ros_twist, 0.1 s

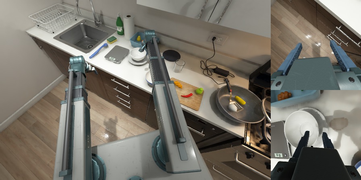R 818 -299 120, 41 -6 -91, -78 -54 -31, 36. L 674 169 122, 43 0 -90, 0 -100 0, 80. Camera 31 -17 787, 53 -13 -83, -24 -97 0

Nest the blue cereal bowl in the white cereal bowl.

right_twist: {linear: {x: -0.224, y: -0.090, z: -0.001}, angular: {x: 0.00, y: 0.00, z: 0.09}}
right_gripper: {position: 0.049}
left_twist: {linear: {x: 0.000, y: 0.000, z: 0.000}, angular: {x: 0.00, y: 0.00, z: 0.00}}
left_gripper: {position: 0.080}
